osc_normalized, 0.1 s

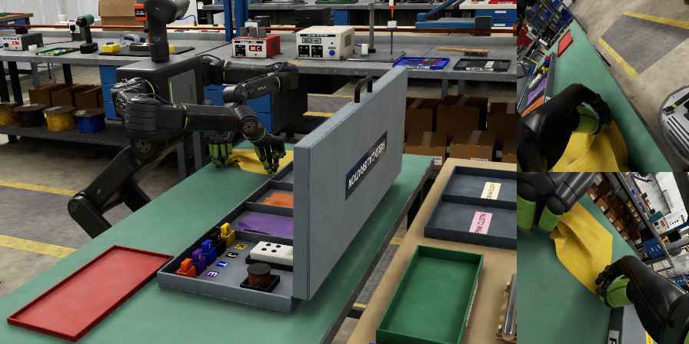R 471 -109 17, 17 6 -98, 0 100 6, 1, tips 16 40 123, 24 59 126, 6 53 124, -10 40 66, -21 39 59. L 290 -101 16, 3 1 -100, 0 100 1, 3, tips 15 -38 125, 24 -56 126, 7 -56 125, -10 -40 66, -21 -39 59. Base. Camera 1285 -1774 679, -43 84 -34, 90 44 -5

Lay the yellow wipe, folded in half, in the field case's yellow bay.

[0.011, -0.053, 0.000, 0.000, 0.000, 0.000, 1.00, 0.001, 0.047, -0.013, -0.007, -0.028, 0.000, 0.000, -0.025, -0.004, 0.000, 0.006, -0.015, 0.000, -0.005, -0.009, -0.014, -0.075, -0.007, 0.000, 0.000, 0.000, 1.00, 0.000, 0.000, 0.000, 0.000, 0.000, 0.000, 0.000, 0.000, 0.000, 0.000, 0.000, 0.000, 0.000, 0.000, 0.000, 0.000, 0.000, 0.000]
